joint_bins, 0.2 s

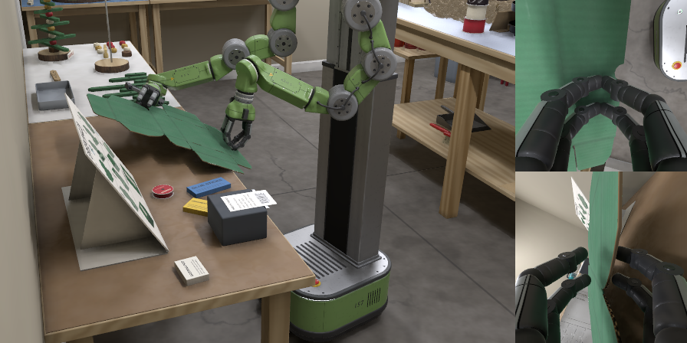R joints 28 0 63 14 122 -98 79, 629 -212 933, 60 80 0, 37 -27 -89, 28, tips 18 -22 146, 18 21 146, -18 21 146, -18 -21 146. L joints -37 -23 48 90 41 -129 68, 404 -17 821, 24 -6 -97, -94 22 -24, 0, tips 18 5 145, 18 -4 146, -18 -5 146, -18 4 146. Torso joints 670. Base. Camera 1359 1527 1574, -51 -75 -42, -83 56 1

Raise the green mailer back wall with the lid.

123 128 128 129 128 134 126 43 128 130 128 128 125 128 128 125 128 128 131 128 128 128 128 128 128 128 128 0 128 128 128 128 128 128 128 128 128 128 128 128 128 128 128 128
